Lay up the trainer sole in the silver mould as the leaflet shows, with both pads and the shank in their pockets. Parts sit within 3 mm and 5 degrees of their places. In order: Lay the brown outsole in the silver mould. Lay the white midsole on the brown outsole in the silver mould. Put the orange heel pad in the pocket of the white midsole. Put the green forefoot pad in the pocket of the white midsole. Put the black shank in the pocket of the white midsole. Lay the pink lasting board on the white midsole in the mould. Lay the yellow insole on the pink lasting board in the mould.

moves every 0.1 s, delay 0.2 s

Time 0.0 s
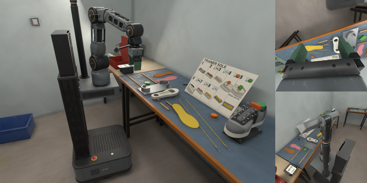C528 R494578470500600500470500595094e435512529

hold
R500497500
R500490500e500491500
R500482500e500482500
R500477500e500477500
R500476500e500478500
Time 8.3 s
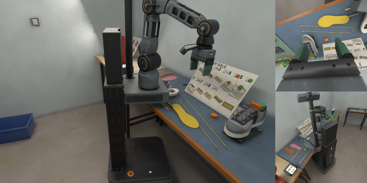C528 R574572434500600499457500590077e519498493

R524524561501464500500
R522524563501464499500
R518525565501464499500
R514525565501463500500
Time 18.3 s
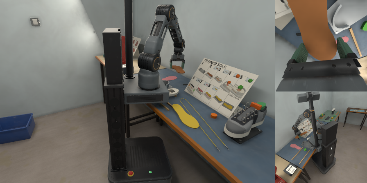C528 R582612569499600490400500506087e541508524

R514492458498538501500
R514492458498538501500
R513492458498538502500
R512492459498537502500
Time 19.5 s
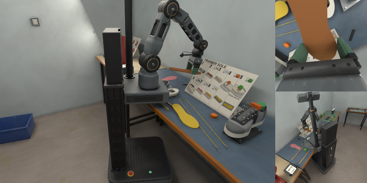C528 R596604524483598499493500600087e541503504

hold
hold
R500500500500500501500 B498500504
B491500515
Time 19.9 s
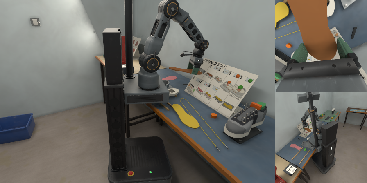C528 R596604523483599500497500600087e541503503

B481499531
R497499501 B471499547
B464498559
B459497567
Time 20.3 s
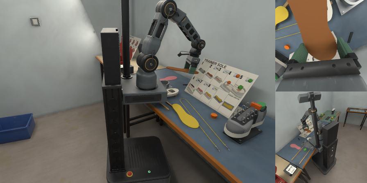C528 R589604528482598499491500600087e537503504

R500499500 B455497573
B455497571
B458497567
B463498559
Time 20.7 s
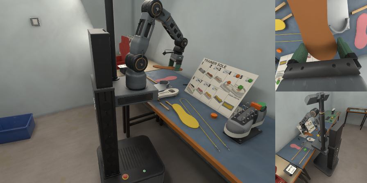C528 R563604542483598495471500596087e518503508

B469499546
B478499533
B489500518
R502500500
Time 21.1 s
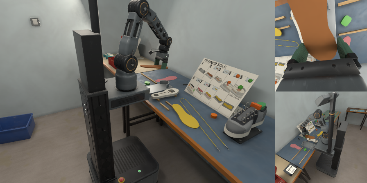C528 R540603548484598492456500590087e499503508

hold
hold
hold
hold
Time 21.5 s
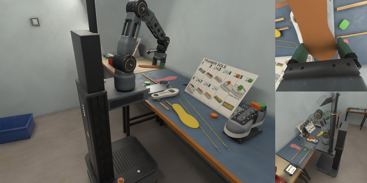C528 R537604549484598492454500589087e496503507

R501501500
R502507502
R505517505
R510533508
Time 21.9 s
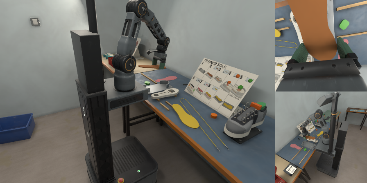C528 R538604549484598492454500589087e496503507

R514547511
R515552513
R512549512
R508539509
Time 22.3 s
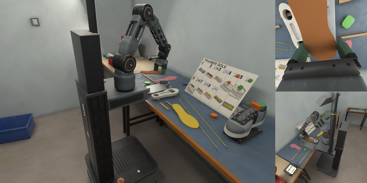C528 R542620553484598492454500589087e505508515

R505528505
R502517502
R501509500
R500504500
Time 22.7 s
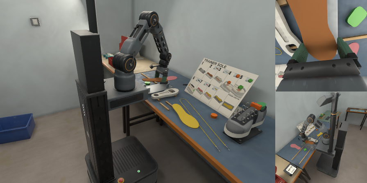C528 R545635556484598492454500589087e515518525

hold
hold
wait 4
R499502499
R498506499
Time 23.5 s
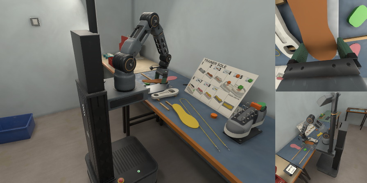C528 R545637556484598492454500589087e517519526

R498512500
R499517501
R501518501
R503515501
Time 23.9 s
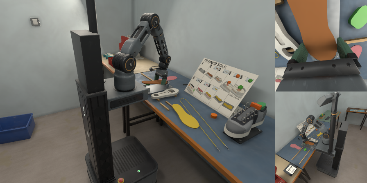C528 R545640556484598492454500589087e517521527

R505510502
R505506503
R504502502
R504501501500499499500
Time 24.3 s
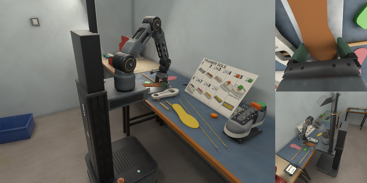C528 R546646557484598492454500589087e521525530

R503501501501499498500
R501502501502500497500
R500502501502500496500
R500502501502500497500
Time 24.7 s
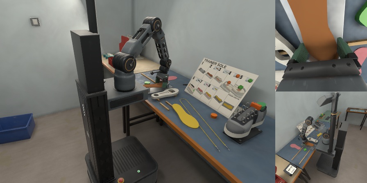C528 R547647557486599493454500589087e521526530

R500501501501500498500
hold
hold
R500501501502500498500
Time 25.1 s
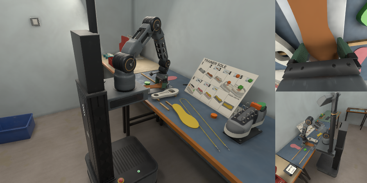C528 R547648557490599495454500589087e521525530

R500503501503500496500
R500504501503499495500
R500504501502499495500
R500503501502500496500
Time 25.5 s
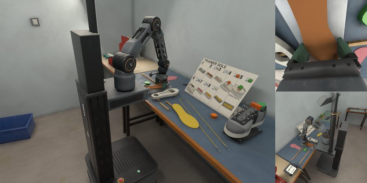C528 R547649557494600497454499589087e520525530

R500502501501500498514
hold
hold
hold
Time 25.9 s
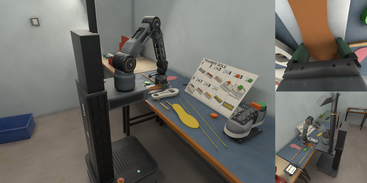C528 R547650557499600499454500589087e520525531

hold
R500501500
hold
hold
R501494499
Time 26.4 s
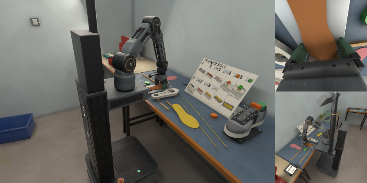C528 R547650558499600499454500589094e520525531

R501486499
R499476497501500499500
R498470493500500499483
R498470479500501500500
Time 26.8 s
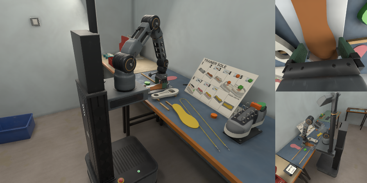C528 R547646558499600500454500589094e519523529

R498477463500502500500
R497487448500502500500
R496496441500502500500
R496502442500503500500
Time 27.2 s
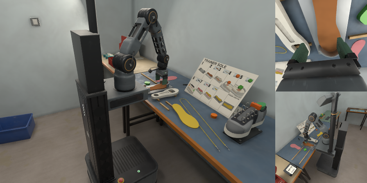C528 R546635546500600501456500590081e513514520

R496507447499503500500
R496512458499502500500
R496516471
R498516485
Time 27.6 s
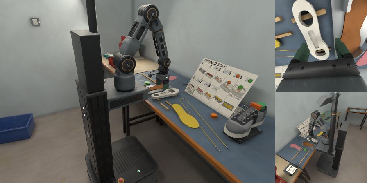C528 R545636523500600501459499591077e513509508

R500513495
R501507500
hold
hold
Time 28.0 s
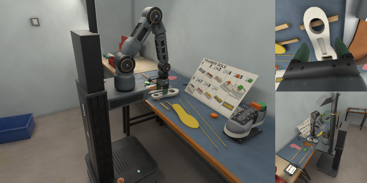C528 R544642517500600500459500591077e518512506

hold
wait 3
R501509500
R501516499500501500500
R501516499
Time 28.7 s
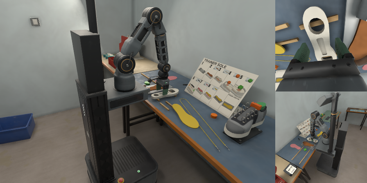C528 R544642517500600500459500591077e519512507

R501511500500500500460
R500506500500500499460
R500503500500500499460
R500501500500500500460
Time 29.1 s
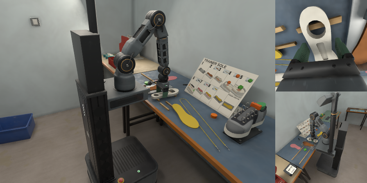C528 R545648517500600500460500592077e524517509

R500500500500500500460
R500500500500500500460
R500500500500500500490
R500500500500500500490
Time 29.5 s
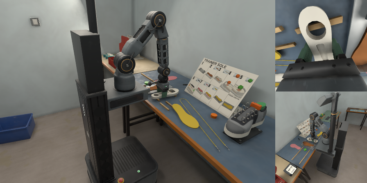C528 R545649517500600500460500592056e525517509

R500500500500500500490
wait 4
R500492499
R499483499
R497472503500500501500
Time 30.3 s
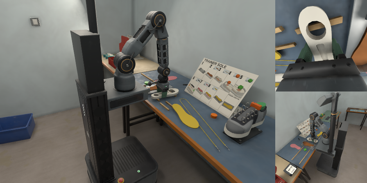C528 R545649517500600500460500592056e525517509

R494465510
R485466526498500503500
R476471541497500506500
R471480549498500507500
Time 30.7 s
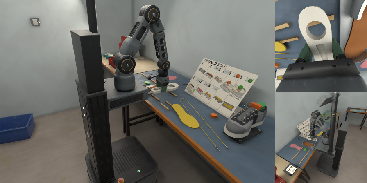C528 R543636520499600500460500592056e515510506

R470488548498500507500
R475495540499500505500
R482500530499500504500
R489506517
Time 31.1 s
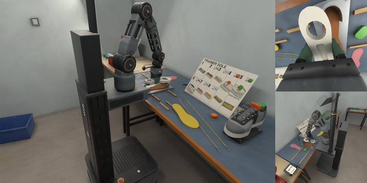C528 R531629539491599495460501592056e504506512

R495512507
R498512502500500501500
R500509501
R500505500
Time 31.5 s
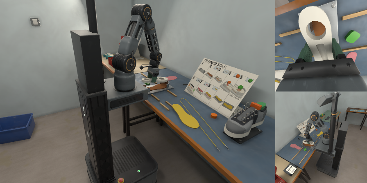C528 R527632545488599494460500592056e504508517

hold
hold
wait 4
R500502501
R500505501500499500500
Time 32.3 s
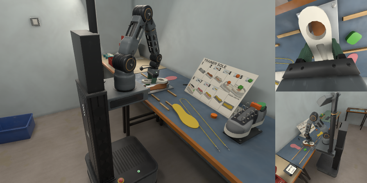C528 R527634545487599494460500592056e505510519

R500511501
R500515501
R502515501
R504512502
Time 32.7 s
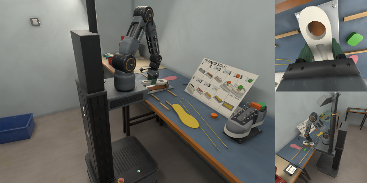C528 R526637546487599494459500591056e507511521

R505508502
R505505503
R504502503501500499500
R503502502
